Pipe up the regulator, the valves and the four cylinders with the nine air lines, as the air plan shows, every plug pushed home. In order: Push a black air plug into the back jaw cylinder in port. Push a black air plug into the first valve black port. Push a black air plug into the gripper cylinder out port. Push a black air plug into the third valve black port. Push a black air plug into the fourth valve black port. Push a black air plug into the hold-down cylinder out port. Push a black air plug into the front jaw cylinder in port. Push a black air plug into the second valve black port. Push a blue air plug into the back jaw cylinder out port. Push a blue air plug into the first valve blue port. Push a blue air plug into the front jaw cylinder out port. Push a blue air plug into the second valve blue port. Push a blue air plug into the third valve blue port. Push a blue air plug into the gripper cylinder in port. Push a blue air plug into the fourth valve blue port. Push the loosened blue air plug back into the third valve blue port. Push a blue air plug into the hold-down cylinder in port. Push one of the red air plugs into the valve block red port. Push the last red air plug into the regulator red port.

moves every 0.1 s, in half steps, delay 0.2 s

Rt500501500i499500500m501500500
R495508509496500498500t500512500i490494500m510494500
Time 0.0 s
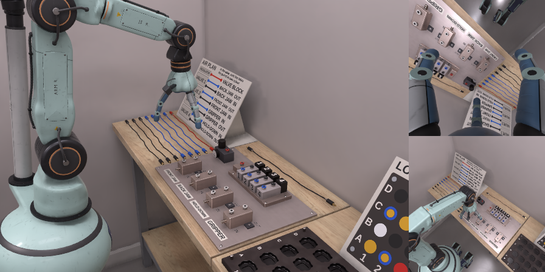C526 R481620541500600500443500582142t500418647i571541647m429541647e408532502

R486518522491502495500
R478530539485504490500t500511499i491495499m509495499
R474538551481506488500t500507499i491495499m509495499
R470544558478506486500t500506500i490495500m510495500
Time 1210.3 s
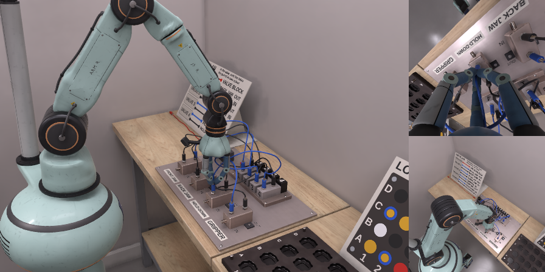C526 R503662514494600494566508575006t500488647i509506646m490505647e455530510

Rt500499501i501501501m498502501
R500500500t500503502m501499502
R500508500504504498500
R500514500505506493500
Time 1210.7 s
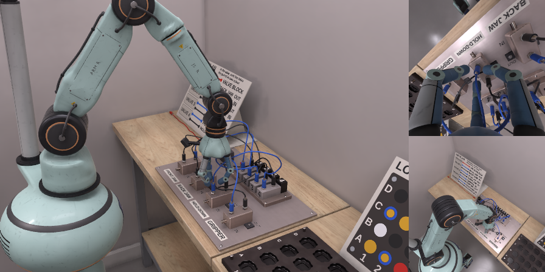C526 R503662514494600494566508575029t500477646i519511646m480512646e455530510

R498516498507508491500
R500514498507508493500
R500508498506504495500
hold
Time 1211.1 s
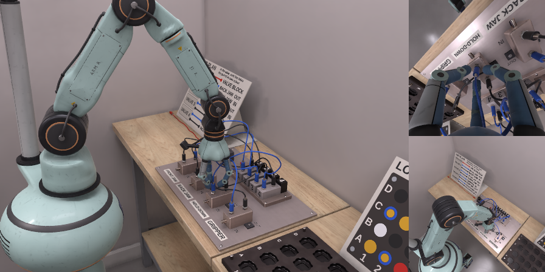C526 R503665514499600498570502572026t500479647i518511647m482510647e456531509

hold
hold
hold
Rt500505500i495497500m505497500
hold
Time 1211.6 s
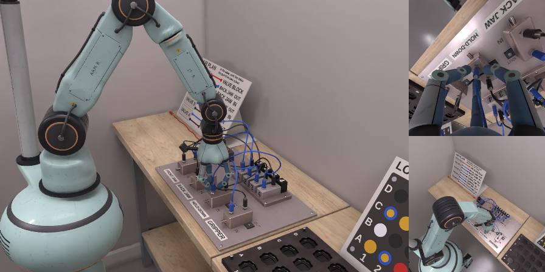C526 R503665514500600500570500571026t500479647i518511647m482510647e455530509

Rt500506500i495497500m505497500
Rt500506500i495497500m506497500
Rt500505500i495497500m505497500
Rt500506500i495497500m506497500
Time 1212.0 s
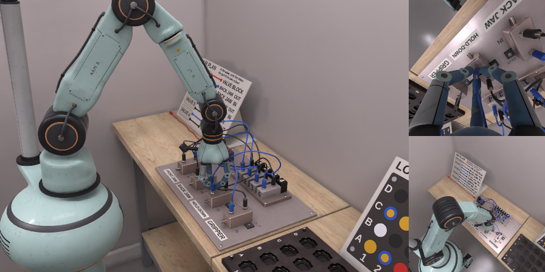C526 R503665514500600500570500571013t500486647i513508647m487507647e455530509

Rt500500499i495497499m501500499
Rt500506497i493496496m509495495
Rt500516491i481489487m521488486
Rt500520489i477487483m525485482
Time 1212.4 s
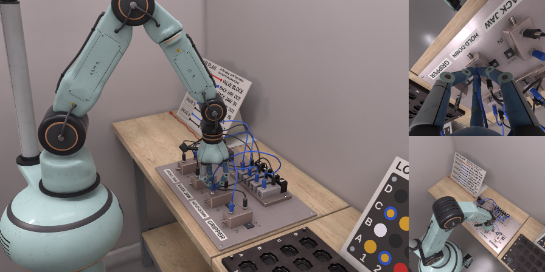C526 R503665514500600500570500571008t500488647i510506647m489507648e455530509

Ri478487484
R498500498
hold
R498500498
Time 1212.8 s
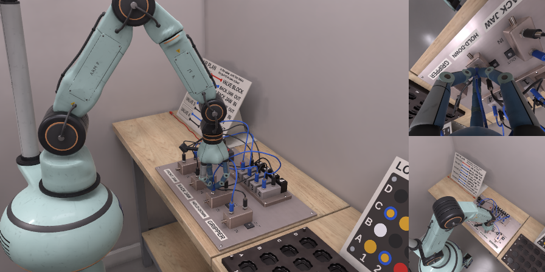C526 R503666514500600500570500571006t500489647i509506647m489506647e455530509

hold
Rt500519489i477486483m525485482
Rt500521487i475484480m528483479
Rt500523485i472483476m530482475
R498502500t500524484i471482475m531481474
R498504498
R498506498
R498508498
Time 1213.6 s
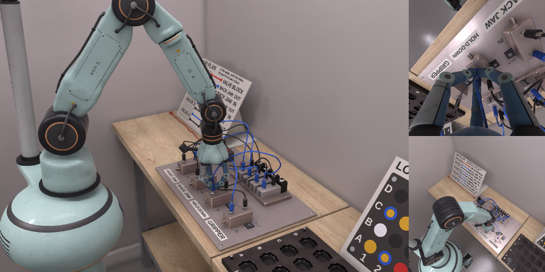C526 R503666514500600500570500571006t500490646i509506646m490506647e455530509

R498512500
R498514500
R498516498
R498516498
